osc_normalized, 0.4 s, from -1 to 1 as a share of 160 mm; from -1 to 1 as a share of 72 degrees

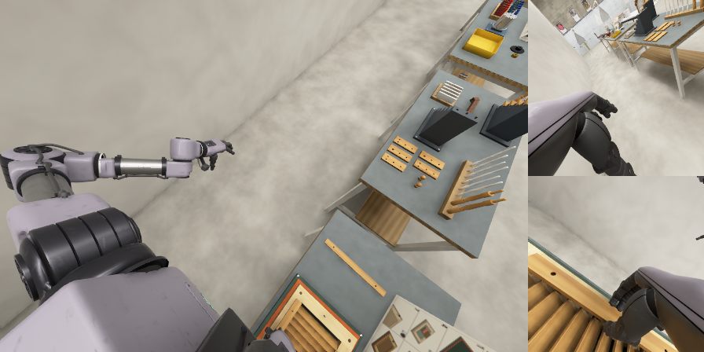R -3 -200 49, -2 1 -100, -2 100 1, 23, tips 15 25 124, 22 63 125, 5 63 125, -12 43 55, -28 40 51. L 361 438 260, 0 0 -100, -100 0 0, 96, tips 15 12 123, 26 -105 124, 5 -106 125, -16 -106 122, -40 -102 103. Base. Camera 204 40 954, 30 27 -92, 67 -74 0

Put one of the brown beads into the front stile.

[0.001, 0.015, -0.009, 0.000, 0.000, 0.000, 0.83, 0.000, 0.000, 0.000, 0.000, 0.000, 0.000, 0.000, 0.000, 0.000, 0.000, 0.000, 0.000, 0.000, 0.000, 0.000, 0.000, 0.000, 0.000, 0.000, 0.000, 0.000, -1.00, 0.000, 0.000, 0.000, 0.000, 0.000, 0.000, 0.000, 0.000, 0.000, 0.000, 0.000, 0.000, 0.000, 0.000, 0.000, 0.000, 0.000, 0.000]
